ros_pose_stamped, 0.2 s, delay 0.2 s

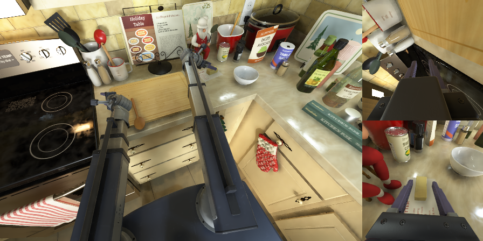R 766 -557 55, 10 -83 -55, -99 -12 0, 52. L 702 124 81, 81 40 -44, -55 22 -81, 32. Camera 29 -29 638, 55 -23 -80, -39 -92 0
right_pose: {position: {x: 0.7655, y: -0.5574, z: 0.0546}, orientation: {x: 0.657, y: -0.584, z: 0.355, w: 0.316}}
right_gripper: {position: 0.0520}
left_pose: {position: {x: 0.7024, y: 0.1242, z: 0.0809}, orientation: {x: -0.601, y: 0.598, z: -0.170, w: 0.502}}
left_gripper: {position: 0.0319}

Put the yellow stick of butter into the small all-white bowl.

right_pose: {position: {x: 0.7672, y: -0.5628, z: 0.0256}, orientation: {x: 0.686, y: -0.603, z: 0.307, w: 0.267}}
right_gripper: {position: 0.0490}
left_pose: {position: {x: 0.7024, y: 0.1242, z: 0.0809}, orientation: {x: -0.602, y: 0.598, z: -0.170, w: 0.502}}
